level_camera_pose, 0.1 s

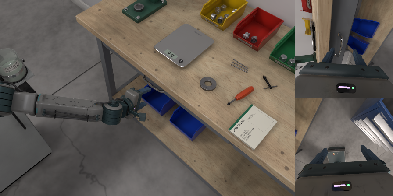R 245 656 -192, 0 100 0, 0 0 -100, 110. L -6 905 611, 56 50 66, -25 86 -44, 60. Camera 993, 0 83 56, 100 0 0
R561664202500600500500500400110 L499726403556550566475586456060

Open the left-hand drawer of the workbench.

L499733415563538568477593470060
